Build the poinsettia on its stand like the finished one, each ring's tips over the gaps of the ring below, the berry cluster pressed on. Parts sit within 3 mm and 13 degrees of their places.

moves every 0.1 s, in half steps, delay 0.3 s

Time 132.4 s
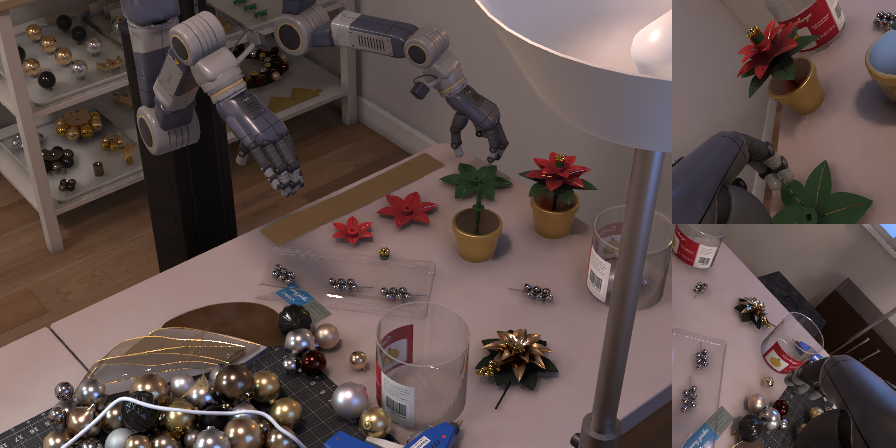C537 R467748604500600500578500438096t515488623i521606624m504606625r487607622l472604602e419757656 L561798687500600500410500543045t515483624i523424626m506424625r490460566l479461560e476757746

Ll500500501
hold
hold
L499498502
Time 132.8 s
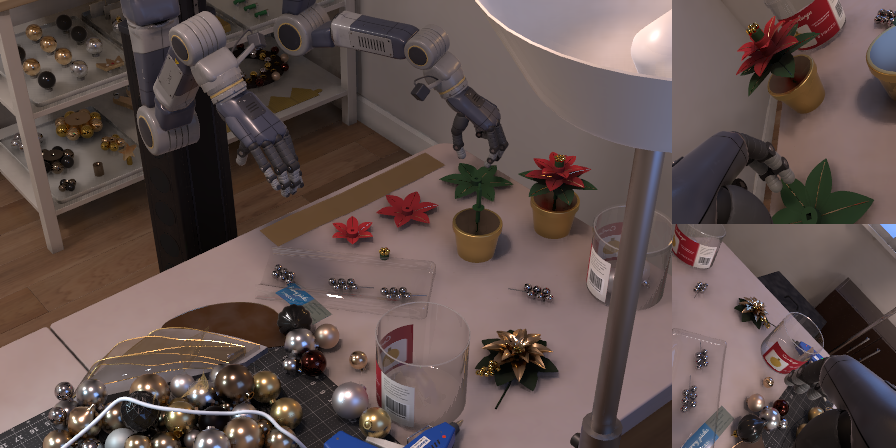C537 R467748604500600500578500438096t515488623i521606624m504606625r487607622l472604602e419757656 L561798687500600500410500543043t515482624i523424625m506424625r490460566l478461560e476757746

hold
L499498502
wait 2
L499504502
L500510503t500498500
L500520506t500499500i500501500m500501500
L502526507i501500500m499500500
L503530505t500495500i500502500m500502500r500500499
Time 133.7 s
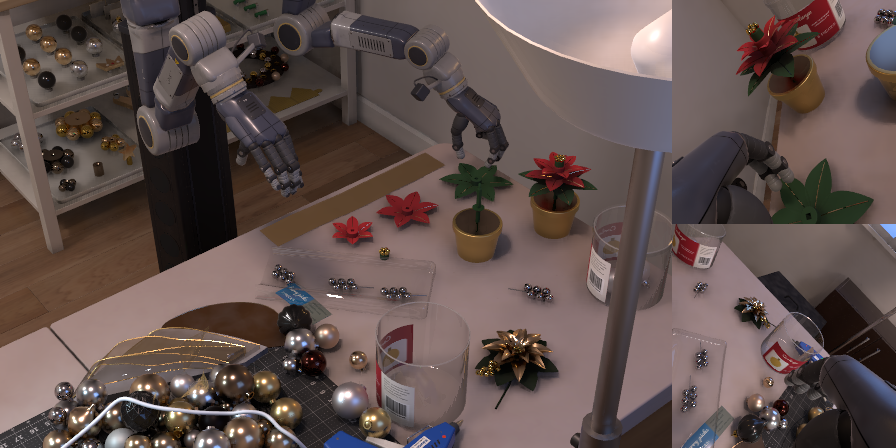C537 R467748604500600500578500438096t515488623i521606624m504606625r487607622l472604602e419757656 L561799687500600500410500543043t515482624i523424625m506424625r490460566l478461560e476757747

L502532504t500498500i500503500m500503500r500500499
L499532502t500494499
L499528502t500501500r500500501
L499520502t500501500
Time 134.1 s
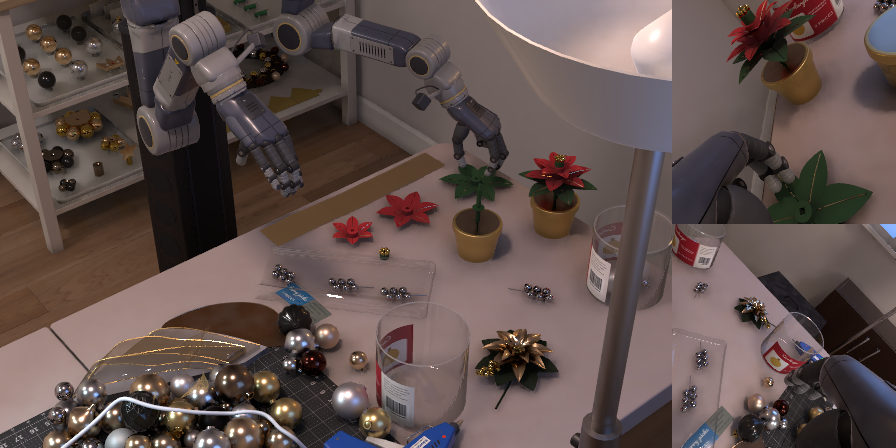C537 R467748604500600500578500438096t515488623i521606624m504606625r487607622l472604602e419757656 L561806688500600500410500543038t515478624i524426625m506426625r490460566l478461560e475757747

L499514502
hold
hold
hold
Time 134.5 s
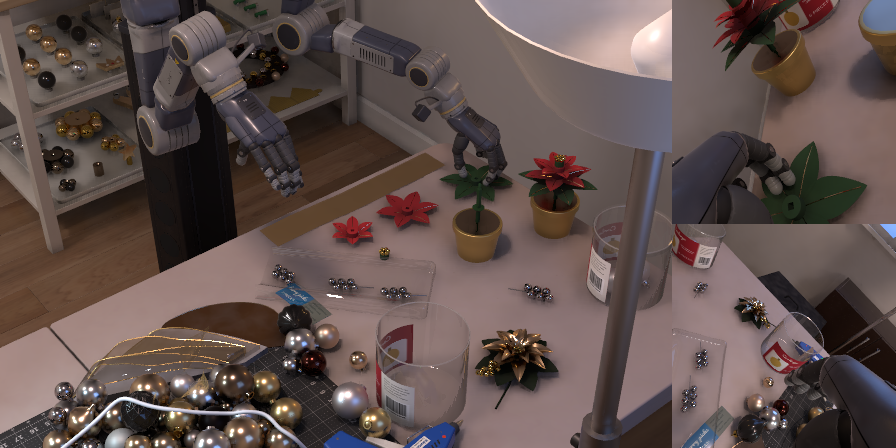C537 R467748604500600500578500438096t515488623i521606624m504606625r487607622l472604602e419757656 L562810688500600500410500543036t515479624i524428625m506428625r490460566l478461560e475757747

Lt500497500i500503500m500504500
Lt500496500i500504500
Li500504500m500505500
Lt500496500i500505500m500504500
Lt500496500i500504500m500504500
